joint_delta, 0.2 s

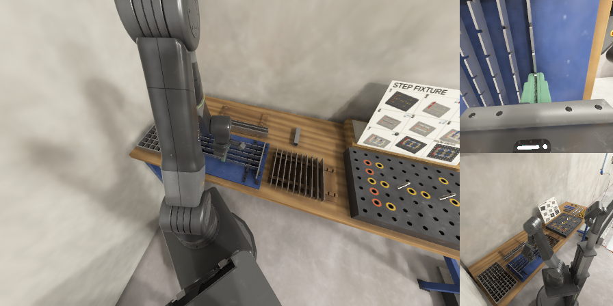R joints 36 34 121 1 25 103, 270 -234 22, 0 0 -100, -64 77 0, 2. Torso joints 480. Base. Head -32 54. Camera -107 -39 659, 50 -30 -81, -52 -85 0

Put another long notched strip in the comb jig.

R500500500500500500514 B500500500
